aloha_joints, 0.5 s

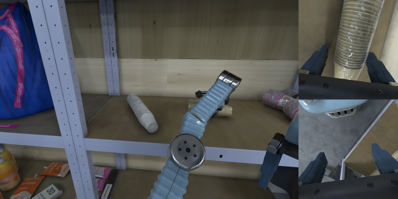R joints -78 26 -34 57 0 115 45, 309 48 145, 0 0 -100, 0 100 0, 94. L joints 8 48 48 22 -86 86 -61, 710 423 51, 47 44 -76, 65 42 64, 80. Torso joints 255. Camera 31 74 368, 58 73 -36, 78 -62 0
[0.145, 0.831, 0.832, 0.383, -1.501, 1.504, -1.067, 0.85, -1.363, 0.450, -0.588, 0.999, -0.001, 2.013, 0.790, 1.00, 0.255]

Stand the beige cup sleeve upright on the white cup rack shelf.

[0.223, 0.798, 0.889, 0.457, -1.437, 1.449, -1.072, 0.85, -1.363, 0.449, -0.588, 1.002, -0.002, 2.011, 0.790, 1.00, 0.255]
